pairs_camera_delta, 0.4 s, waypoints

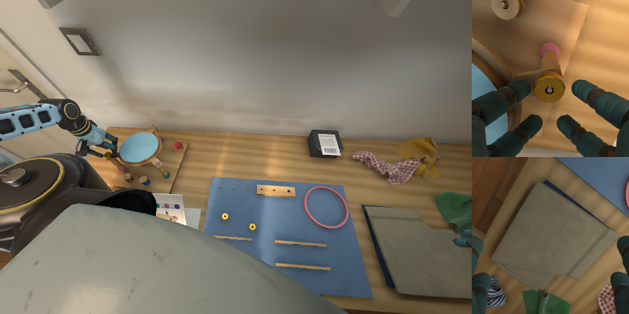R 542 226 363, 0 54 84, -52 -72 46, 112, tips 19 -66 131, 19 66 131, -19 66 131, -19 -66 131. L -495 -26 693, -1 47 88, -99 9 -7, 34, tips 19 26 130, 19 -24 131, -19 -15 131, -19 14 131. Base. Head 29 57. Camera 710, 0 -54 -84

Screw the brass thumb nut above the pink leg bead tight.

R: position x=+0 y=+0 z=+0 index index_x=+0 index_y=+0 index_z=+0 middle middle_x=+0 middle_y=+0 middle_z=+0 ring ring_x=+0 ring_y=+0 ring_z=+0 | L: position x=+0 y=+0 z=+0 grip=+1 thumb thumb_x=+0 thumb_y=+0 thumb_z=+1 index index_x=+0 index_y=+0 index_z=+1 middle middle_x=+0 middle_y=-10 middle_z=-1 ring ring_x=+0 ring_y=+12 ring_z=+0 | base forward=+0 left=+0 turn_left=+0.0 | head pan=+0.0 tilt=-0.1
